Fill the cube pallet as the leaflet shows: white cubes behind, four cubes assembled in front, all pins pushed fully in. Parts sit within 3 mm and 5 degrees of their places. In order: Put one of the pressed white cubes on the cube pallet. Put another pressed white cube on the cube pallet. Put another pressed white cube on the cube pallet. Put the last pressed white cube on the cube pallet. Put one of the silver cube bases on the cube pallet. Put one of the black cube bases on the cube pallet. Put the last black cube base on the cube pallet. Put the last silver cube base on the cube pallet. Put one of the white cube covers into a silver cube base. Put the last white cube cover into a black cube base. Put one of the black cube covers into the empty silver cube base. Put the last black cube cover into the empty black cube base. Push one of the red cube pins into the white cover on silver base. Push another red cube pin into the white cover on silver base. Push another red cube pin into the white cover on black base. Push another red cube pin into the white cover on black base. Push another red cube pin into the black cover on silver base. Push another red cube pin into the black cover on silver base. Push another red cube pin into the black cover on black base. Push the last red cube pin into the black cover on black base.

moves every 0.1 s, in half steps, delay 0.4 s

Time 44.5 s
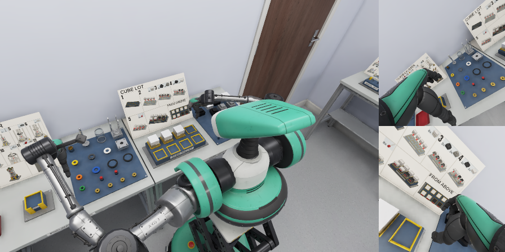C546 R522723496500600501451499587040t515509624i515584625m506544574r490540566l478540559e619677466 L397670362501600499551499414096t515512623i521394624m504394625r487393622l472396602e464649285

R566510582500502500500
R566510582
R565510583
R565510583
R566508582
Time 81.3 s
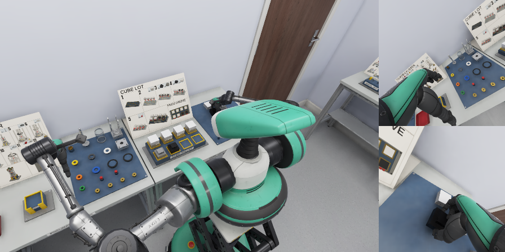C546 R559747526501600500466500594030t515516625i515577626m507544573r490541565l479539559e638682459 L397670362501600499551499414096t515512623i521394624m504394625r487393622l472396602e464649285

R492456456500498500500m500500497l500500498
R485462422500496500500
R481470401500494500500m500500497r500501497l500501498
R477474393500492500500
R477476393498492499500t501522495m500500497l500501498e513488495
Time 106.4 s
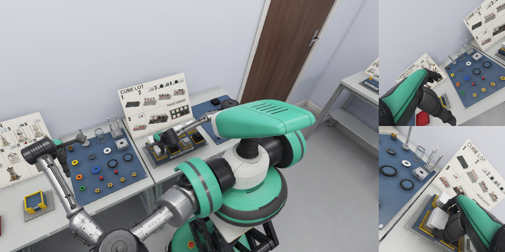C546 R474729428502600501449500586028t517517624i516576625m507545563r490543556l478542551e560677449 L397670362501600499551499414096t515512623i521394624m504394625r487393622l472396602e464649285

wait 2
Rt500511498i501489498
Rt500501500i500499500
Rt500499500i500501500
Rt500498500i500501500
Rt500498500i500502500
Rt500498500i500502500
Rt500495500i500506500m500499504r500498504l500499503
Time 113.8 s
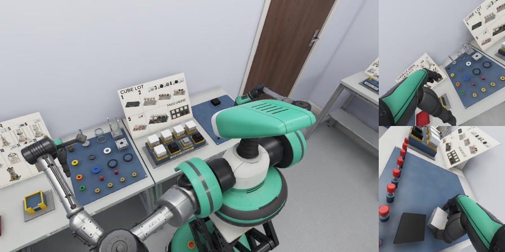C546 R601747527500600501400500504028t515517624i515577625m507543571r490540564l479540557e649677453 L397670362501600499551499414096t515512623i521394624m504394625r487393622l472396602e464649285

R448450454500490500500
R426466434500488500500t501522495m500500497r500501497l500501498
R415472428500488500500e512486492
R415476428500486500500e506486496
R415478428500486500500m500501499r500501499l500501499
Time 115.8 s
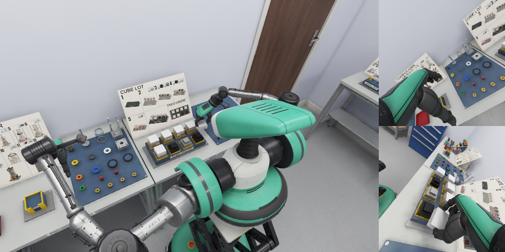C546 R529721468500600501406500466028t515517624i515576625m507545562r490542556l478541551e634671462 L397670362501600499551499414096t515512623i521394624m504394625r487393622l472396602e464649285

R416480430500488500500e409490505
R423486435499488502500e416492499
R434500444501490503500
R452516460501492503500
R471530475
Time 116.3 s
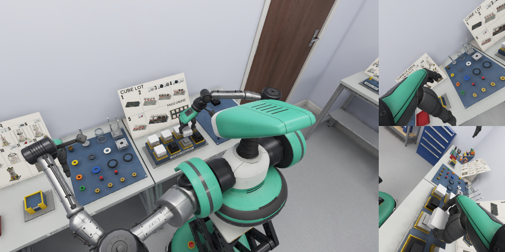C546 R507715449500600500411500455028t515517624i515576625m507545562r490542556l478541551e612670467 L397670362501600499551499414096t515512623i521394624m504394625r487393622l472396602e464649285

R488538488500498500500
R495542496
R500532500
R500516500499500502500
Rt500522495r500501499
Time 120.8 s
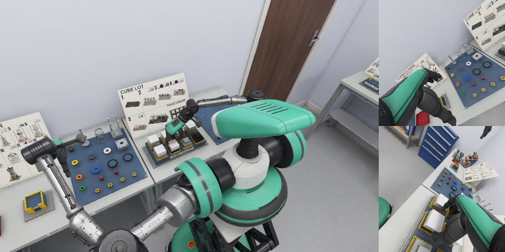C546 R493722440498600500412498453039t515510624i514584625m507543574r490541565l478540558e595673466 L397670362501600499551499414096t515512623i521394624m504394625r487393622l472396602e464649285

R555518590499534497500
R555520590501534498500
R555520590502534501500
R555520590500536500500e551500491
R554518590500536500500e545496491
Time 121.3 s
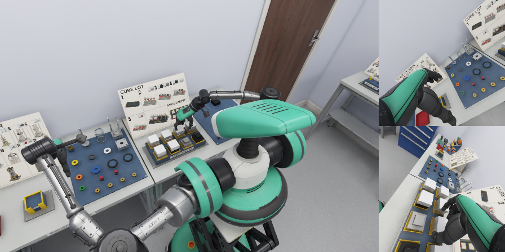C546 R506719460498600500402498478039t515510624i514584625m507543574r490541566l479540559e611669467 L397670362501600499551499414096t515512623i521394624m504394625r487393622l472396602e464649285

R553518591500534500500e539500490
R555518592501534498500e532502490
R555520590501534498500e528504490
R555518590500534500500e525502491
R555518590500534500500
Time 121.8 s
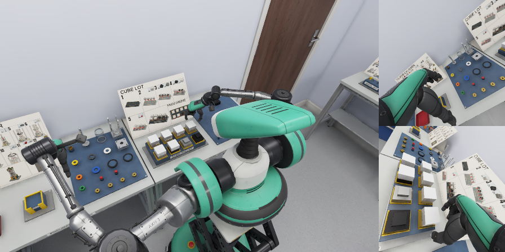C546 R521724484499600500401499510039t515510624i514584625m507543574r490541566l479540559e625670465 L397670362501600499551499414096t515512623i521394624m504394625r487393622l472396602e464649285

R553518591503534499500
R553518591503534499500
R555518590500536500500
R555518590500536500500
R555518592503534499500e492502503
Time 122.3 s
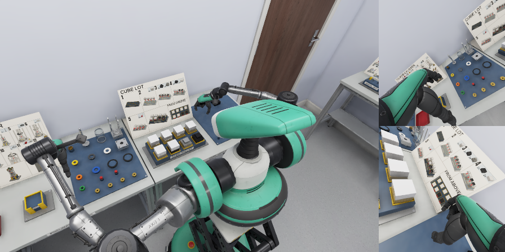C546 R534729505499600500407499537039t515510624i514584625m507543574r490541566l479540559e633671463 L397670362501600499551499414096t515512623i521394624m504394625r487393622l472396602e464649285

R553520591503534499500e484500506
R553518591502534501500
R554516590502534501500
R547514580503530499500
R537512563501524498500
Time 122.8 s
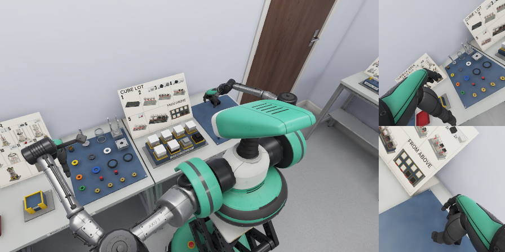C546 R551734532500600500426500567039t515510624i514584625m507543574r490541566l479540559e633673463 L397670362501600499551499414096t515512623i521394624m504394625r487393622l472396602e464649285

R522508540501516498500
R509504519
hold
R500498500502500501500
hold
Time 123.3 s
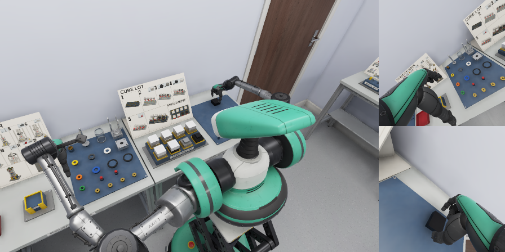C546 R563739552500600499446500584039t515510624i514584625m507543574r490541566l479540559e626675465 L397670362501600499551499414096t515512623i521394624m504394625r487393622l472396602e464649285

hold
R500500500
hold
hold
R500518500500502500500
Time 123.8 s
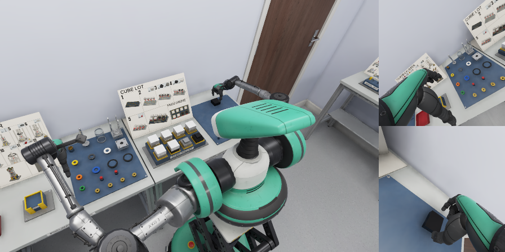C546 R564739553500600500447500585039t515510624i514584625m507543574r490541566l479540559e625675465 L397670362501600499551499414096t515512623i521394624m504394625r487393622l472396602e464649285

R502536501500504500500
R502542501
R500532500
R498520499
hold
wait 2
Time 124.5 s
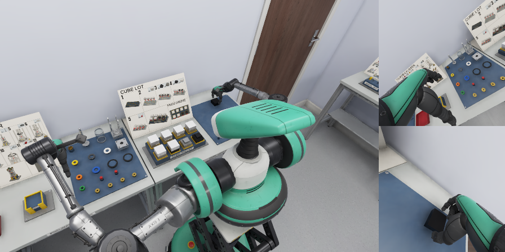C546 R564745553500600500449500586039t515510624i514584625m507543574r490541566l479540559e623678465 L397670362501600499551499414096t515512623i521394624m504394625r487393622l472396602e464649285

Rt500505500i501494500
Rt500511500i501489500
Rt500503500i500497500
Rt501510499i501491499m500500499r500500498l500500499
Rt501516497i501484497m500500497r500500497l501500497
Rt501521496i502479496
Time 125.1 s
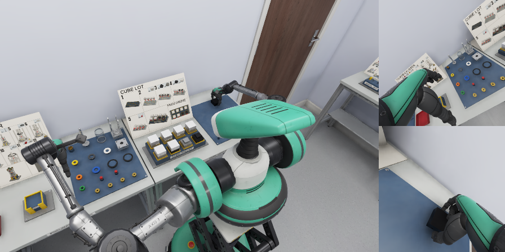C546 R564747553500600501449500586038t515510624i515583625m507543574r490541566l479540559e622679465 L397670362501600499551499414096t515512623i521394624m504394625r487393622l472396602e464649285

Rm500500497r500500497
Rt501522496i503477495m500500497r499500497l500500498
R501484498i503478495m500500497l500500498
R500458496m500500497r500500497l500500498e513476501
R490444476m500500497l500501498e525466497
R474450444m500500497r500501497l500501498
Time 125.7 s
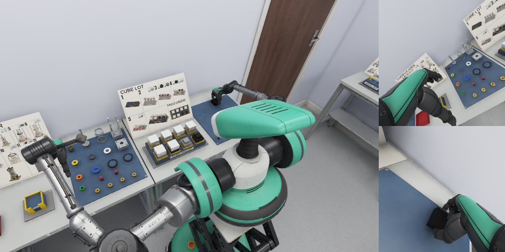C546 R564747553500600501449500586028t515517624i515576625m507543571r491541563l479540557e622679465 L397670362501600499551499414096t515512623i521394624m504394625r487393622l472396602e464649285

R460462418
R454472407m500501498r500501497l500501498
R453476405
R453478405
R455478405m500501498r499501499l500501499e510486498
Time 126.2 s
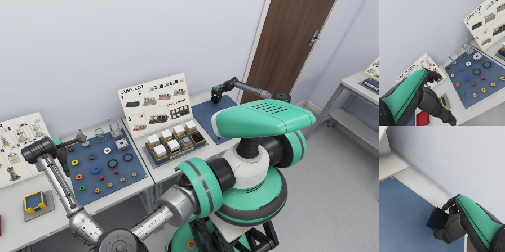C546 R561738548500600501449499586028t515517624i516576625m507543566r490541559l478540554e628673464 L397670362501600499551499414096t515512623i521394624m504394625r487393622l472396602e464649285

R452478406
R452478406
R452476406
R455478405
R454478407e475490509
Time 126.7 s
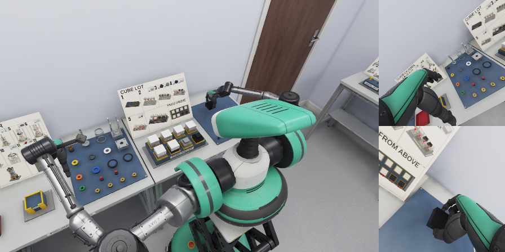C546 R549732523500600501449499586028t515517624i516576625m507544564r490542556l478542551e635670462 L397670362501600499551499414096t515512623i521394624m504394625r487393622l472396602e464649285

R452478406e469486511
R452476406
R452478406
R453478409
R454478407e441488512
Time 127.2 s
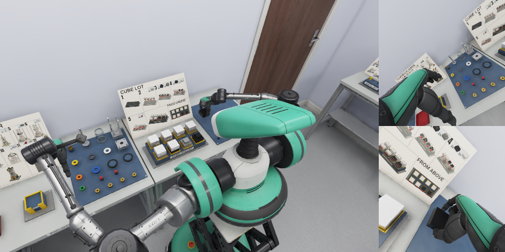C546 R536726499500600501449499586028t515517624i516576625m507545562r490542556l478542551e632668463 L397670362501600499551499414096t515512623i521394624m504394625r487393622l472396602e464649285

R454478407501500498500e433484511
R454476407e427486509
R453478409t503522495r500501500e422488504
R459488418e426494501
R467502434e438498498
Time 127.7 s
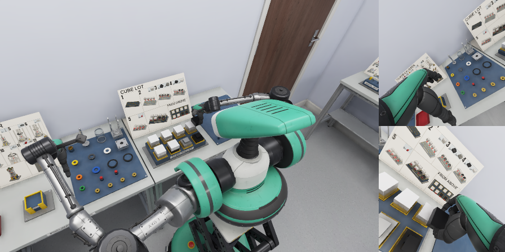C546 R524721477500600500449500586028t515517624i516576625m507545562r490542556l478542551e620666466 L397670362501600499551499414096t515512623i521394624m504394625r487393622l472396602e464649285

R476520453
R486530472
R494540484
R498538495
R500530500
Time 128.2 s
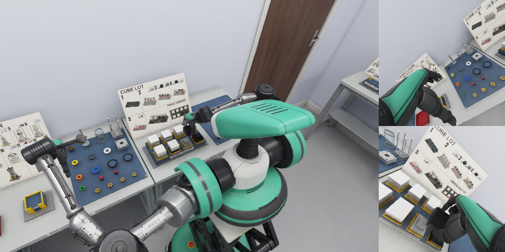C546 R512716452501600501449500586028t516517624i516576625m507545562r490543556l478542551e601663467 L397670362501600499551499414096t515512623i521394624m504394625r487393622l472396602e464649285

R500516500
hold
hold
hold
hold
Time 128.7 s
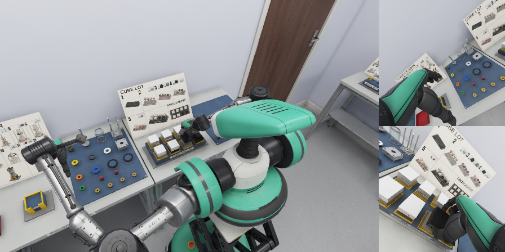C546 R509725448501600500449500586028t516517624i516576625m507545562r490543556l478542551e597668467 L397670362501600499551499414096t515512623i521394624m504394625r487393622l472396602e464649285

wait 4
R500504500
R498510499499500502500
R498516499
R500516500
R500514500
R500512500t501522495
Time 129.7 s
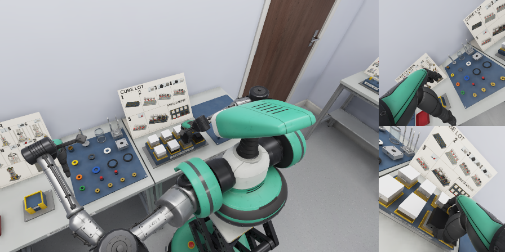C546 R509727448501600500449500586028t516517624i516576625m507545562r490543556l478542551e597668467 L397670362501600499551499414096t515512623i521394624m504394625r487393622l472396602e464649285

R500508500
hold
R500500500
hold
hold
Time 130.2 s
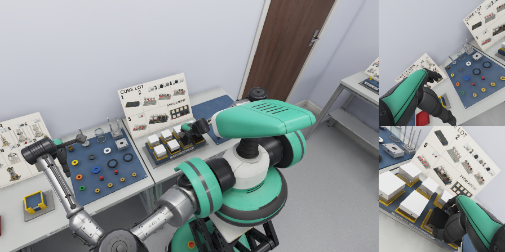C546 R509731448500600500449500586028t516517624i516576625m507545562r490543556l478542551e597671467 L397670362501600499551499414096t515512623i521394624m504394625r487393622l472396602e464649285

Rt500511498i501489498
Rt501500500i500499500
Rt500499500i500501500
Rt500499500i500502500
Rt500499500i500502500
Rt500498500i500502500
Rt500493500i500505500m500499504r500498503l501498502
Rt500495500m500498507r500497504l500499502
Rm500499509r500498507l500499504
Rm500499507l500499503
Rm500500505r500499503l501498505
Rr500500502
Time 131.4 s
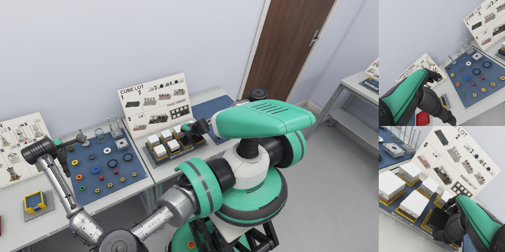C546 R509731448500600500449500586035t516513624i515581625m507545563r490543557l478542551e596671467 L397670362501600499551499414096t515512623i521394624m504394625r487393622l472396602e464649285

R500484500t499500500r500500502l501499503e500484500
R502454501
R520442510500492500500r500500502l500500501
R550454530500480500500l500500501
R576478547500470500500
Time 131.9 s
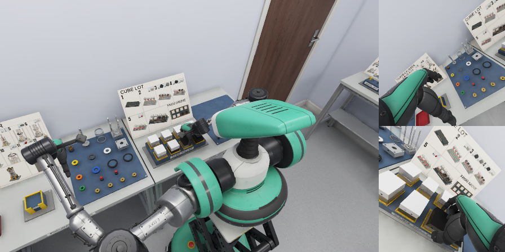C546 R509731448500600500449500586039t516509624i515584625m507543573r490540564l478539557e596671467 L397670362501600499551499414096t515512623i521394624m504394625r487393622l472396602e464649285

R590500555498464499500
R594514556498462499500e651502470
R592516556500462500500
R589516557500462500500
R591518557498462499500
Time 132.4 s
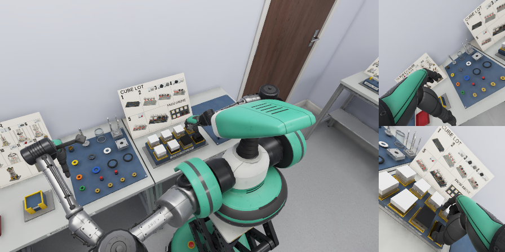C546 R518721454500600501438499579039t515509624i515584625m507543574r490540566l478539559e612666467 L397670361501600499551499414096t515512623i521394624m504394625r487393622l472396602e464649285

R592518560498462499500
R592518560500460500500
R592518560500460500500
R592518560500462500500
R592518560500462500500
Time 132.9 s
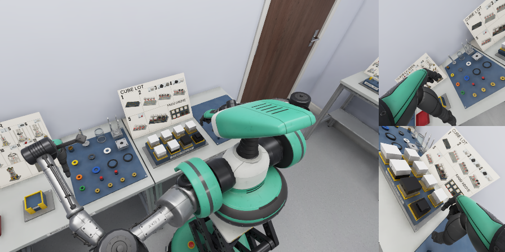C546 R543725469500600501415500553039t515509624i515584625m507543574r490540566l478539560e648667455 L397670361501600499551499414096t515512623i521394624m504394625r487393622l472396602e464649285

R592518560500460500500
R592518560500460500500
R592516560500460500500
R593518558498460499500
R592518560500460500500
